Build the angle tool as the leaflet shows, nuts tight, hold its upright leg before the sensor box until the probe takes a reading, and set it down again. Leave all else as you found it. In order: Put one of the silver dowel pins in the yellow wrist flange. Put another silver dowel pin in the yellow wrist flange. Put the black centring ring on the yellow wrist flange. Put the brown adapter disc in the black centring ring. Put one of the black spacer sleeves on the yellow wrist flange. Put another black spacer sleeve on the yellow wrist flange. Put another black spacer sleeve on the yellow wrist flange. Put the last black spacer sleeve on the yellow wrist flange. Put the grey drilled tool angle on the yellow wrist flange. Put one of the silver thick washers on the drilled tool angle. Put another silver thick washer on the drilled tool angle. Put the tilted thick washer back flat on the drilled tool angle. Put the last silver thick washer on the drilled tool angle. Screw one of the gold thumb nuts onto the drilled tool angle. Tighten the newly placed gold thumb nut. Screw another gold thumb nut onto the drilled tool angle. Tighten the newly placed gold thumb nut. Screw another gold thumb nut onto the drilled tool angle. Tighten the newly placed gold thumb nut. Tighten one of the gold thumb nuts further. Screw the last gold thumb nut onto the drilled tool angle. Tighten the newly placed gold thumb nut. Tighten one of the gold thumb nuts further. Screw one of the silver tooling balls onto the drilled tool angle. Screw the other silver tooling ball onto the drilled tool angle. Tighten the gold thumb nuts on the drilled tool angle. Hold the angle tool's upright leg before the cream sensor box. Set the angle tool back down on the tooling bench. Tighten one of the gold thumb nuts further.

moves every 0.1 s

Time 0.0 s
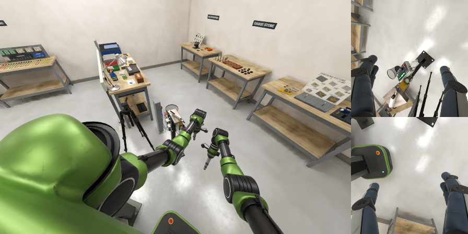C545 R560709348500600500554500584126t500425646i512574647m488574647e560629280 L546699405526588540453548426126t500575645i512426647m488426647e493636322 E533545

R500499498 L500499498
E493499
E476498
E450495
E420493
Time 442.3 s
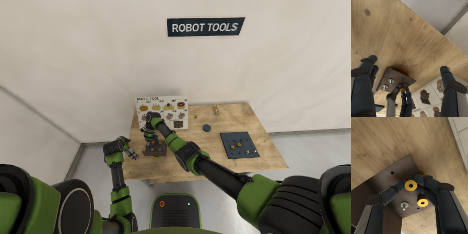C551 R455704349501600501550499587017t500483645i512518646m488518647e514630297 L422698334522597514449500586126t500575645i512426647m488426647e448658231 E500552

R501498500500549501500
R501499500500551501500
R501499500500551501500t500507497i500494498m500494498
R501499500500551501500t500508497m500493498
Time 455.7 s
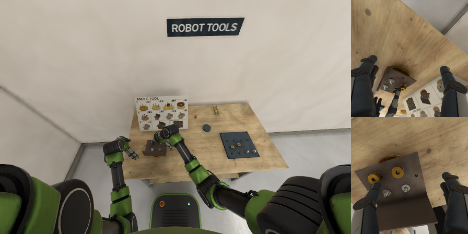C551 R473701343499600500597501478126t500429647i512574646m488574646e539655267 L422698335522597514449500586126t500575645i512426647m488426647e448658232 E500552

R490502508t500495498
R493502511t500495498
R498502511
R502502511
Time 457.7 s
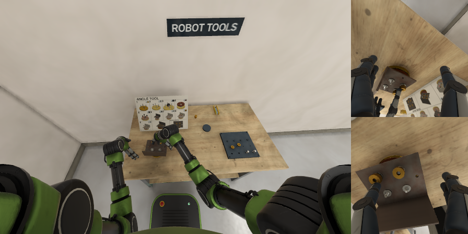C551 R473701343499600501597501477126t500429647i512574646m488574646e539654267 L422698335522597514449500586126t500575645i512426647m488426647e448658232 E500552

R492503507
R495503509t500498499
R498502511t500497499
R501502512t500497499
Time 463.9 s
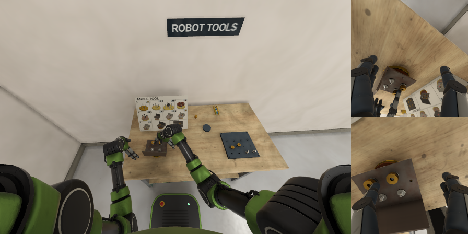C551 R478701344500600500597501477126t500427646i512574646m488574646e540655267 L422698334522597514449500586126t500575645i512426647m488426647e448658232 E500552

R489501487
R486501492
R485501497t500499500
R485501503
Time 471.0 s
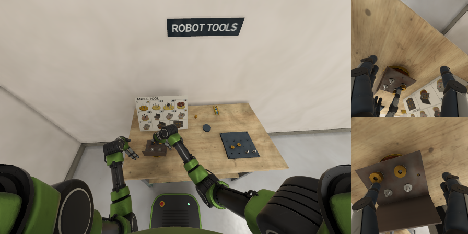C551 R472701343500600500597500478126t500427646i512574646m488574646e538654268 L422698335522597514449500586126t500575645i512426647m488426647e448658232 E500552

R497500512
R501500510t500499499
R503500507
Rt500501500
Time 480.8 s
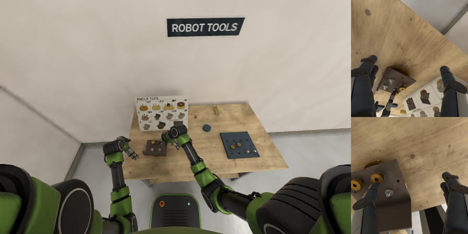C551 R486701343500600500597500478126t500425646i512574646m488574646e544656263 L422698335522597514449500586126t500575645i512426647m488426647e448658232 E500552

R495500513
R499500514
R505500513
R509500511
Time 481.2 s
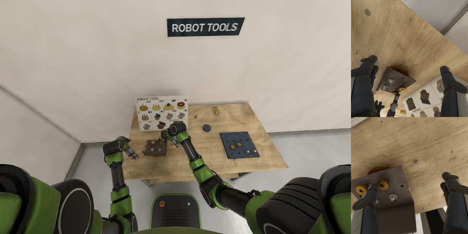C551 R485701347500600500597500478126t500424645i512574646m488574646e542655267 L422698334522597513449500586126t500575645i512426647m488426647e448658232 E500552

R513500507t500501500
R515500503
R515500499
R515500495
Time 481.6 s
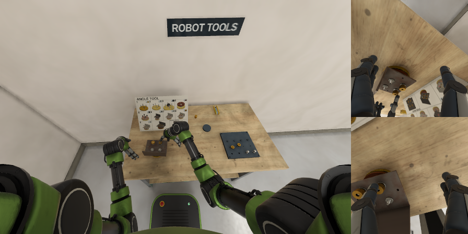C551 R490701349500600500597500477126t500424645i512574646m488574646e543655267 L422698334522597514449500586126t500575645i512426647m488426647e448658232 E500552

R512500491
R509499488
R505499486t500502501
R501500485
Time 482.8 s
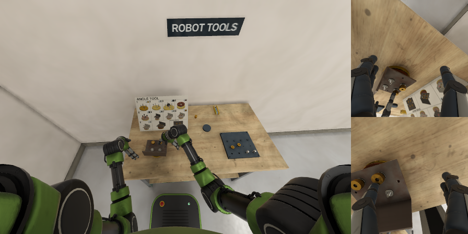C551 R486701343500600500597500478126t500425645i512574646m488574646e544656263 L422698335522597513449500586126t500575645i512426647m488426647e448658232 E500552

R497500512
R501499513
R505500512
R509500511
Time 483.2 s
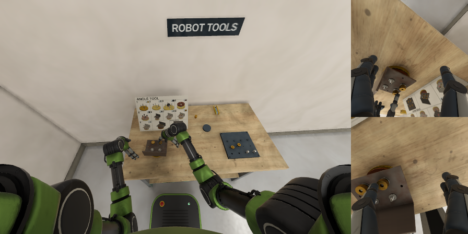C551 R485701347500600500597500478126t500424645i512574646m488574646e542655267 L422698334522597514449500586126t500575645i512426647m488426647e448658232 E500552

R511500507
R513500503t500501500
R514500498
R514500494
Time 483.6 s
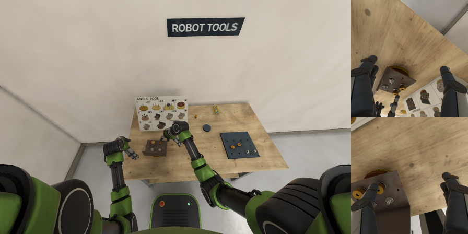C551 R490701348500600500597500477126t500424645i512574646m488574646e543655267 L422698334522597513449500586126t500575645i512426647m488426647e448658232 E500552

R512500491
R510499489t500502501
R505499489
R501499490t500502501
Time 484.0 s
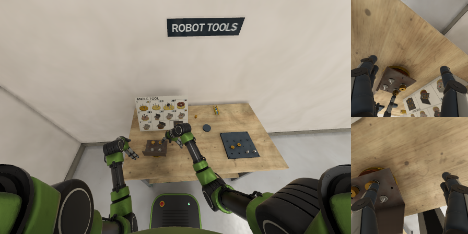C551 R492701346500600500597500477126t500425645i512574646m488574646e545656264 L422698334522597513449500586126t500575645i512426647m488426647e448658232 E500552

hold
hold
Rt500499500
hold
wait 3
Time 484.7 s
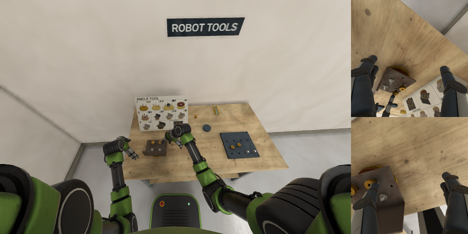C551 R492700345500600500597500477126t500425646i512574646m488574646e545656263 L422698334522597514449500586126t500575645i512426647m488426647e448658232 E500552

R499500499
Rt500499499
hold
R500500499
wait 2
R501494499500501500500t500509500i500491500m500491500
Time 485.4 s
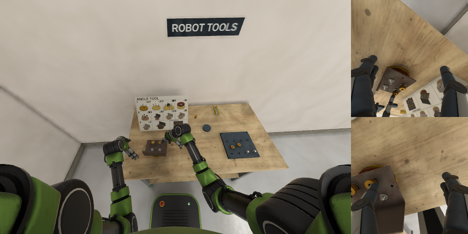C551 R491701345500600500597500477126t500425645i512574647m488573646e545656263 L422698334522597514449500586126t500575645i512426647m488426647e448658232 E500552

R501489499500502500500t500513500i500488500m500488500
R502486502500506500500t500512500i500489500m500488500
R503486506500510500500t500512500i500489500m500489500
R509489509500513500500t500512500i500489500m500488500
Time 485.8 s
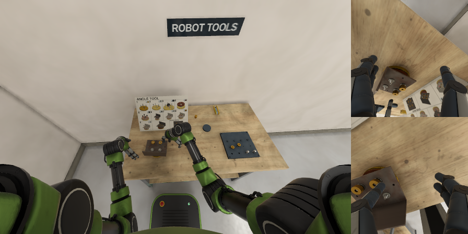C551 R492697346500600500596500471099t500441646i512558647m488557647e545656263 L422698334522597514449500586126t500575645i512426647m488426647e448658232 E500552

R518493509500514500500t500512500i500489500m500488500
R536497506500515500500t500512500i500489500m500489500
R554500503500515500500t500512500i500489500m500488500
R568501499500514500500t500512500i500489500m500488500
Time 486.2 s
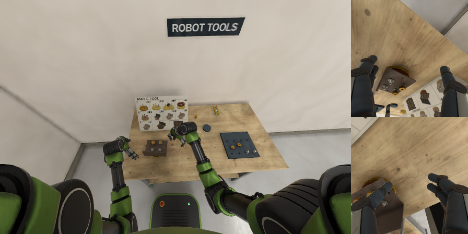C551 R503696348500600500590500456070t500457646i512545647m488543647e548657261 L422698334522597513449500586126t500575645i512426647m488426647e448658232 E500552

R573501497501514500500t500512500i500488500m500488500
R574502496500513499500t500512500i500488500m500488500
R574503497500514499500t500512500i500488500m500488500
R574503497500514499500t500505500i500488500m500494500
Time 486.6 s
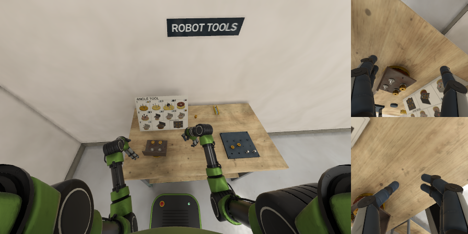C551 R526697348500600500582500443042t500471646i512531647m488529647e552658254 L422698334522597514449500586126t500575645i512426647m488426647e448658232 E500552

R575503497500514499500t500505500i500495500m500494500
R576503497500514499500t500501500m500499500
R577502497500513499500t500507499i500497499m500495499
R576501496500513499500t500502500i500497500m500498500
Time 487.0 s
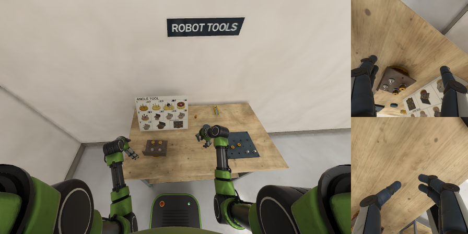C551 R550698347499600500573500431033t500475645i512526646m488525646e555658251 L422698335522597514449500586126t500575645i512426647m488426647e448658232 E500552

R575501495500513499500t500507498i500494499m500494499
R574502494500514499500t500499500i500499500m500499500
R574503493500514499500
R572504494500514499500m500502500
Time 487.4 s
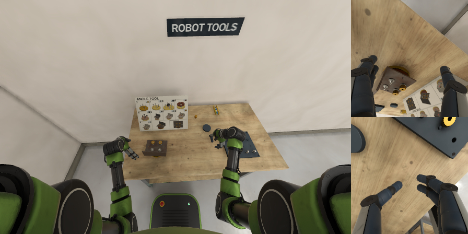C551 R574698345499600500562500421030t500476645i512523646m488523646e556658251 L422698335522597514449500586126t500575645i512426647m488426647e448658232 E500552

R571506496500513499500
R567508498500509499500
R563510499500506499500
R555510500
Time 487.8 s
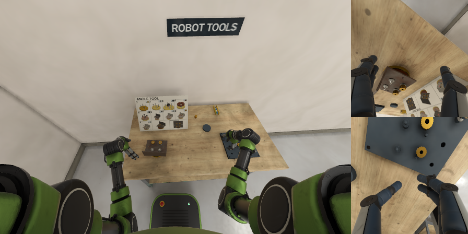C551 R595701345499600500553500415032t500475645i512524646m488524646e561658255 L422698335522597514449500586126t500575645i512426647m488426647e448658232 E500552

R547510500
R537511501
R528512502
R518513501
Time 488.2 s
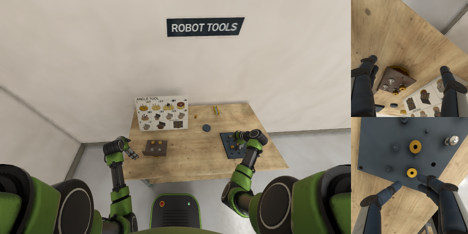C551 R606705346500600500553500415032t500475645i512524646m488524646e566656260 L422698334522597514449500586126t500575645i512426647m488426647e447658232 E500552

R511512500
hold
hold
hold
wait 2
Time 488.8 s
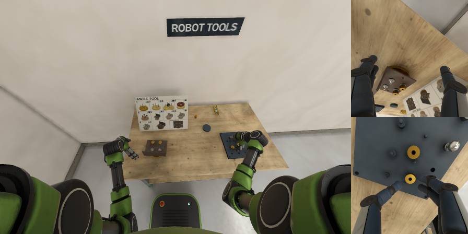C551 R608708346500600500553500415032t500475645i512524646m488524646e567656261 L422698334522597513449500586126t500575645i512426647m488426647e448658232 E500552

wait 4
R499499500
hold
hold
R500500499
R500502499
R500505499
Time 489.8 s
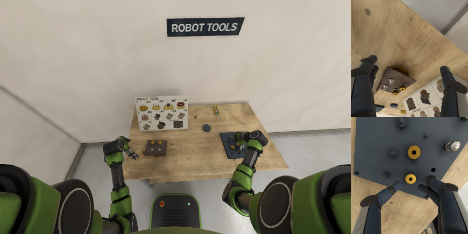C551 R608708346500600500553500415032t500475645i512524646m488524646e567656261 L422698334522597513449500586126t500575645i512426647m488426647e448658232 E500552

R500509499
R500511499
R500512499
R500510499
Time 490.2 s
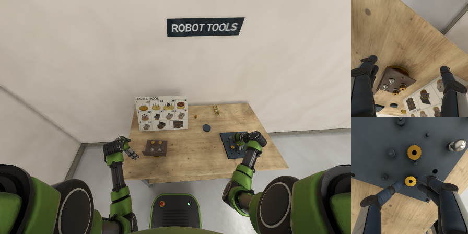C551 R608711346500600500553500415032t500475645i512524646m488524646e567656261 L422698334522597513449500586126t500575645i512426647m488426647e448658232 E500552

R500507500
hold
hold
hold
hold
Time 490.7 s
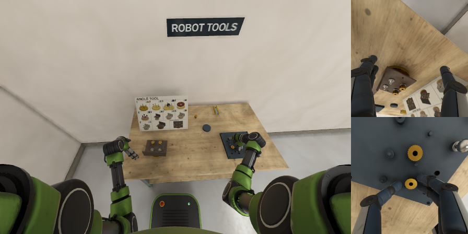C551 R609713346500600500553500415032t500475645i512524646m488524646e567656261 L422698334522597513449500586126t500575645i512426647m488426647e448658232 E500552

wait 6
Rt500504500i500496500m500496500
hold
Rt500504500i500495500m500496500
Rt500504500i500496500m500496500
Rt500504500i500495500m500496500
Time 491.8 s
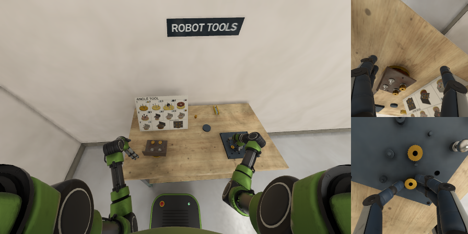C551 R609713346500600500553500415022t500480645i512519646m488520646e567656261 L422698334522597513449500586126t500575645i512426647m488426647e448658232 E500552

Rt500504500i500495500m500496500
Rt500499500i500501500m500496500
Rt500501500i500499500m500500501
R500500499t500506498i500495498m500497499
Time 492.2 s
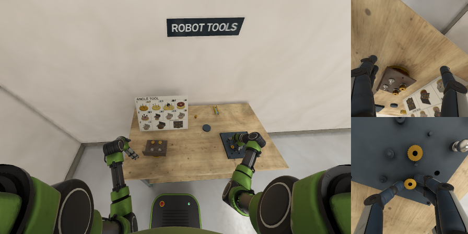C551 R609713346500600500553500415020t500481646i512518647m488517647e567656261 L422698334522597514449500586126t500575645i512426647m488426647e448658232 E500552

Rt500511496i500491497m500494497
Ri500492497
Rm500494498
hold
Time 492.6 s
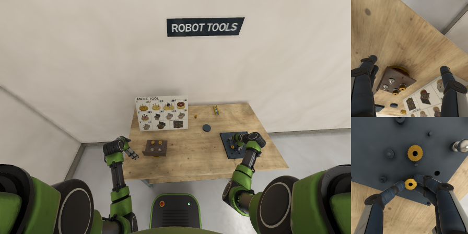C551 R609713346500600500553500415017t500483645i512517646m488516646e567656261 L422698334522597513449500586126t500575645i512426647m488426647e448658232 E500552

hold
R500494499i500492497
R501489499m500493498
R499481500i500491497
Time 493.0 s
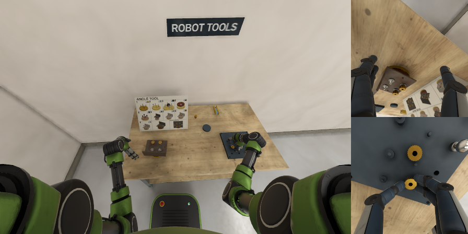C551 R609712346500600500553500415017t500483645i512517646m488516646e567656261 L422698334522597513449500586126t500575645i512426647m488426647e447658232 E500552

R496477500500499500500t500509497
R485476500500498500500
R473477499500496500500m500493497
R459478498500494500500m500492497
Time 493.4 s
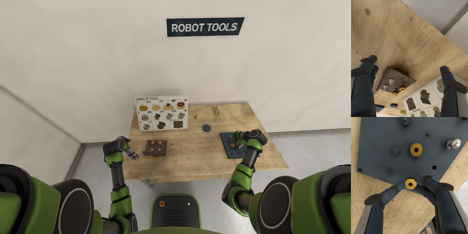C551 R605705346500600500554500416017t500483645i512517646m488516646e566656260 L422698334522597513449500586126t500575645i512426647m488426647e447658232 E500552

R449478497500492500500t500510496i500490497
R440482496500487500500
R434488495500483501500
R430494494500478501500t500511496i500489496m500491497
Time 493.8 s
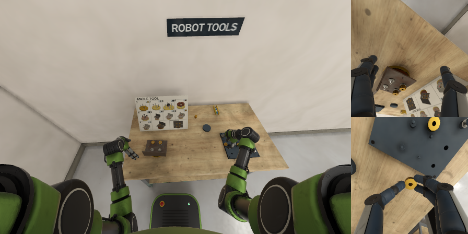C551 R591700346501600500562499421016t500483644i512517646m488516646e560658256 L422698334522597513449500586126t500575645i512426647m488426647e448658232 E500552

R428498494500476501500
R428498494500475501500
R430496494500475501500
R431495495500475501500
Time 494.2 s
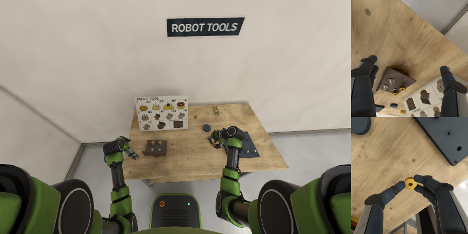C551 R566699344501600500582500442016t500483644i512517646m488516646e556658252 L422698334522597513449500586126t500575645i512426647m488426647e448658232 E500552

R431496495500475500500
R431497496500475501500
R430497496500475501500
R430497496500475501500
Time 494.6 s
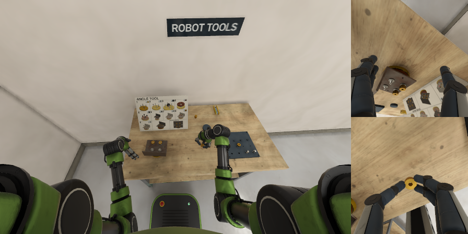C551 R544698343501600500594499467016t500483644i512517646m488516646e555658252 L422698335522597513449500586126t500575645i512426647m488426647e448658232 E500552

R431497496500475501500
R432498496500475501500
R433498497500475501500
R432498497500475501500
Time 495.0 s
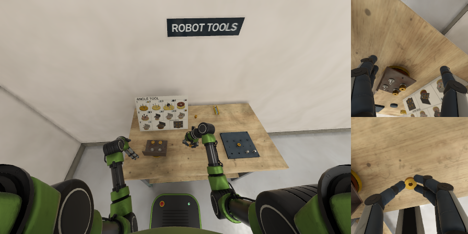C551 R525697342501600500600499490016t500483644i512517646m488516646e552658256 L422698334522597513449500586126t500575645i512426647m488426647e448658232 E500552

R432499497500475501500
R430499496500477501500
R430498496500479501500
R433496495500483501500
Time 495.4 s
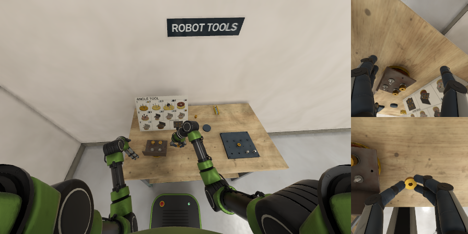C551 R501697341501600500598499519016t500483644i512517646m488516646e547656264 L422698334522597513449500586126t500575645i512426647m488426647e448658232 E500552

R438494495500487501500
R444494494500490501500
R450495494500493500500
R458498494
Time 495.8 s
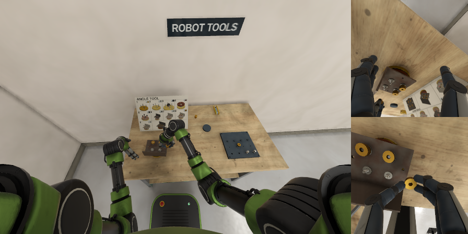C551 R482696339501600500595499532016t500483644i512517646m488516646e540654270 L422698334522597513449500586126t500575645i512426647m488426647e448658232 E500552

R465501493500498500500
R472503493500499501500
R478505493
R484505494
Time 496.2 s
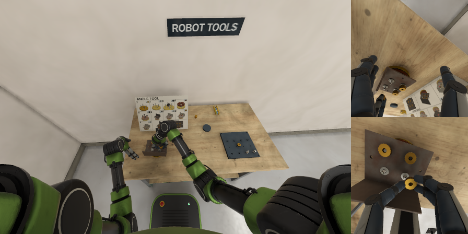C551 R472697337501600500594499534016t500483644i512517646m488516646e535652272 L422698334522597513449500586126t500575645i512426647m488426647e448658232 E500552

R489506496
hold
hold
hold
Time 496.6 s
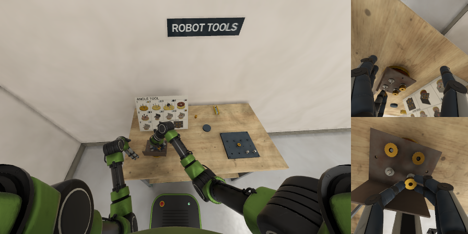C551 R469698337500600500594500534016t500483644i512517646m488516646e534652272 L422698334522597513449500586126t500575645i512426647m488426647e448658232 E500552

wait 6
R502500499
hold
hold
hold
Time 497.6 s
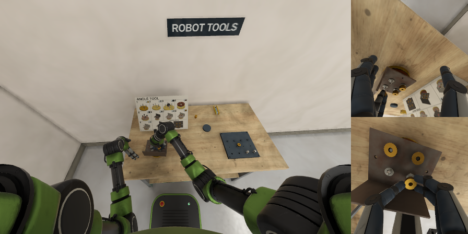C551 R469699337500600500594500534016t500483644i512517646m488516646e535652272 L422698334522597513449500586126t500575645i512426647m488426647e448658232 E500552

hold
R501500498
R502502498
R502504498
R501504498
R501503499
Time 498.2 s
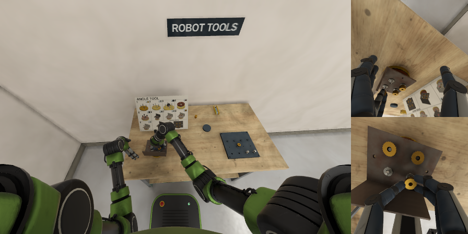C551 R469700336500600500594500534016t500483644i512517646m488516646e535652271 L422698334522597513449500586126t500575645i512426647m488426647e448658232 E500552

hold
hold
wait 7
R500500499
R500501499
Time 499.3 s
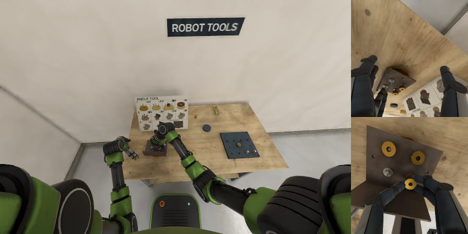C551 R469700336500600500594500534016t500483644i512517646m488516646e535652271 L422698334522597513449500586126t500575645i512426647m488426647e448658232 E500552

R500503499
R501503499
R501504499
R501504499
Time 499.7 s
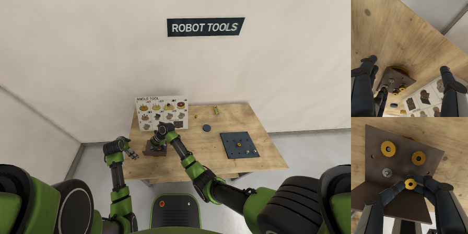C551 R469702336500600500594500534016t500483644i512517646m488516646e535652271 L422698334522597513449500586126t500575645i512426647m488426647e448658232 E500552

R501504499
hold
R501502499
hold
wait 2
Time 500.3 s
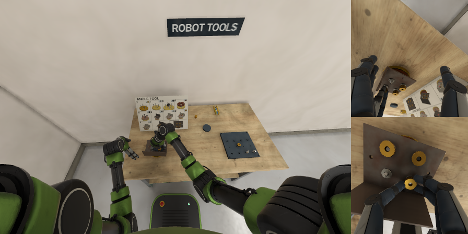C551 R469703336500600500594500534016t500483645i512517646m488516646e535652271 L422698334522597513449500586126t500575645i512426647m488426647e448658232 E500552

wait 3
R501501500
R501501500500503500500
R501501500500508500500
R501501500500514500500t500510497
R501500500500520500500
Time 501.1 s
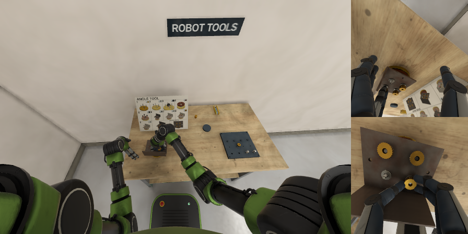C551 R469703337500600500597500525016t500483645i512517646m488516646e535653271 L422698335522597514449500586126t500575645i512426647m488426647e448658232 E500552

R501501500500524500500
R501501500500526500500
R501501500500527500500
R501501500500526501500
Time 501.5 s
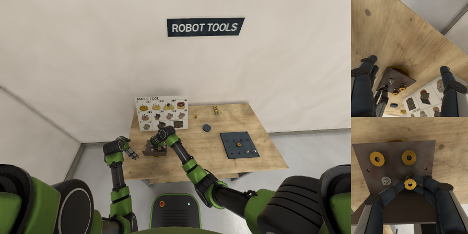C551 R469703337501600499600499498016t500483645i512516646m488515646e537654268 L422698335522597514449500586126t500575645i512426647m488426647e448658232 E500552

R501501500501522501500
R501501500501517500500
R501501500501511500500
hold
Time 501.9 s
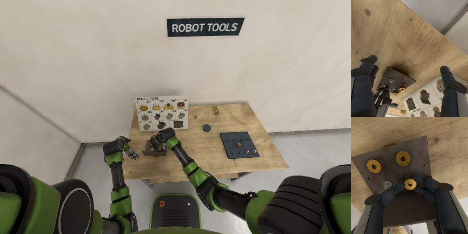C551 R469703337500600500598500480016t500483645i512516646m488515646e538655265 L422698335522597514449500586126t500575645i512426647m488426647e448658232 E500552

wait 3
R502500500t500506498i500495498m500496498
R502499501t500501500i500499500m500499500
R502495501500497500500t500498500i500501500m500501500
R502491501500494500500t500497500i500503500m500503500
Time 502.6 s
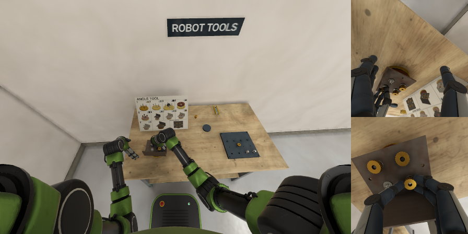C551 R469702337500600500598500480019t500481645i512517646m488516646e538655265 L422698335522597514449500586126t500575645i512426647m488426647e448658232 E500552

R502487502500492500500t500497500i500504500m500504500
R501486501500491500500t500493500i500508500m500509500
R501489500t500491500i500509500m500510500
hold
